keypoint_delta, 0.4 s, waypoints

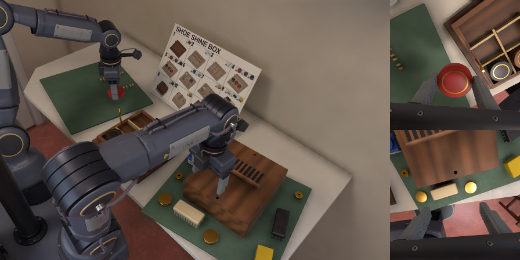R 73 701 525, 0 100 0, 68 0 -73, 80. L -241 778 957, 0 100 0, 12 0 -99, 56. Base. Camera 1825, 4 71 70, 100 -5 0

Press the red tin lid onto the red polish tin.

R500500500 L569507351499499508501500489 B500500500
